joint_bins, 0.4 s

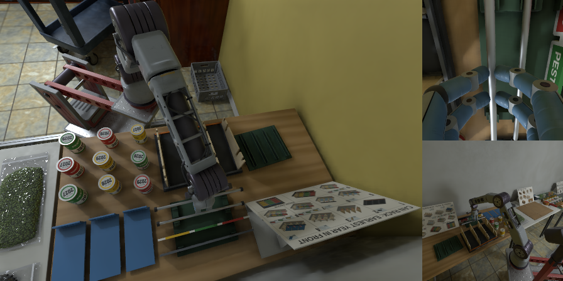R joints 40 34 85 0 61 15, 790 -397 868, 0 1 -100, 56 -83 -1, 4, tips 18 -11 145, 18 9 146, -18 10 146, -18 -11 146. Torso joints 261. Base. Camera 791 -529 1561, -6 47 -88, 93 34 12

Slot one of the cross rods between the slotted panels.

128 124 127 128 133 128 0 128 128 128 128 128 128 128 128 128 128 128 128 128 128 128 128
